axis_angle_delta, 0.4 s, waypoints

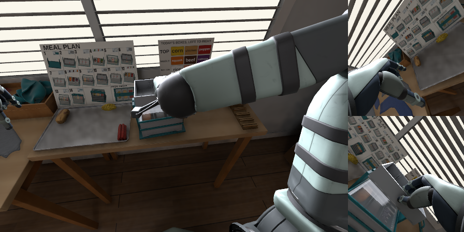R 503 -112 210, 40 -5 -91, 91 -11 41, 0, tips 13 34 104, 20 46 105, 6 45 106, -9 36 47. L 542 296 231, -1 1 -100, -100 -10 1, 54, tips 12 6 104, 13 -83 106, 5 -36 62, -8 -34 55. Base. Head -20 46. Camera 130 -26 514, 66 -23 -72, -33 -94 0

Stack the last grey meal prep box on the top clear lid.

right position: 0.1 0.2 -3.8; rotation: -0.45 -0.87 0.19 6.5; gripper: 0.0; thumb: 0.0 1.4 -0.6; index: -0.2 -0.6 -0.2; middle: -0.2 -1.1 -0.6; ring: 0.0 0.0 0.0
left position: 0.0 0.0 0.0; gripper: 5.4; thumb: 0.0 0.0 0.0; index: -0.1 -0.2 0.0; middle: 0.0 -0.1 0.0; ring: 0.0 0.0 -0.1
